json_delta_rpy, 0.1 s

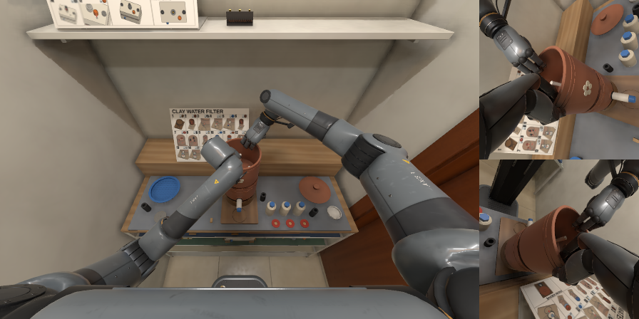R 655 -58 352, 32 17 -93, -72 68 -12, 1, tips 17 38 123, 24 56 124, 6 56 124, -14 62 120. L 522 54 353, 11 34 -93, -79 60 13, 1, tips 17 -39 123, 24 -57 125, 6 -57 124, -14 -42 56. Base. Head 0 50. Camera 130 0 878, 64 0 -77, 0 -100 0

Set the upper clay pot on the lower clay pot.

{"right": {"position": {"x": -0.5, "y": -0.1, "z": -0.3}, "grip": 0.00}, "left": {"position": {"x": -0.7, "y": 0.0, "z": -0.1}, "grip": 0.00}}
